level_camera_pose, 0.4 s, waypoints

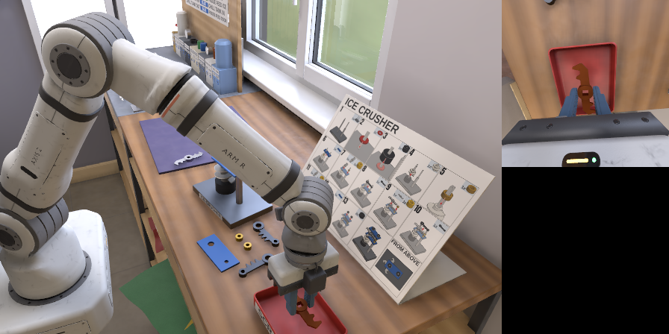R 87 582 450, 1 100 0, 91 -1 42, 27. Camera 643, 0 54 84, 100 0 0
R522646362501600500591499542027

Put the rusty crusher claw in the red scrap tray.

R522655362501600500591499542000
